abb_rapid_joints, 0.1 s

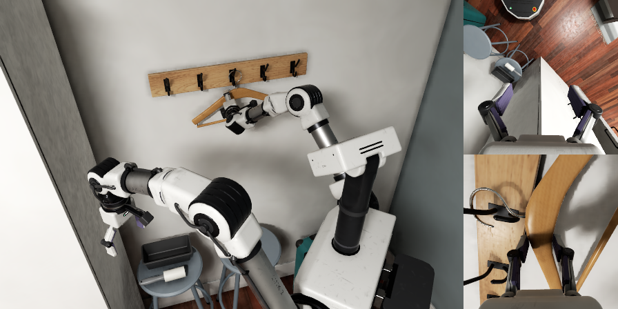R joints 143 17 89 -135 -60 27, 724 -542 1464, 63 -77 3, -21 -21 -95, 45. L joints 157 0 79 0 -78 0, 564 247 1433, 0 0 -100, 0 100 0, 96. Torso joints 845. Camera -24 634 2149, 44 -69 -58, -86 -51 -5
T_ROB_R: MoveAbsJ [142.6,17.5,88.9,-134.9,-60.3,27.4], vmax, fine, tool0;
T_ROB_R: g_MoveTo 44.8;
T_ROB_L: MoveAbsJ [156.7,0.0,78.9,0.0,-77.7,0.0], vmax, fine, tool0;
T_ROB_L: g_MoveTo 96.0;
Set_torso [845.0];

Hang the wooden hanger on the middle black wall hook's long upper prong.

T_ROB_R: MoveAbsJ [141.0,16.9,87.1,-134.2,-59.7,29.5], vmax, fine, tool0;
T_ROB_R: g_MoveTo 35.2;
T_ROB_L: MoveAbsJ [156.8,0.0,78.9,0.0,-77.7,0.0], vmax, fine, tool0;
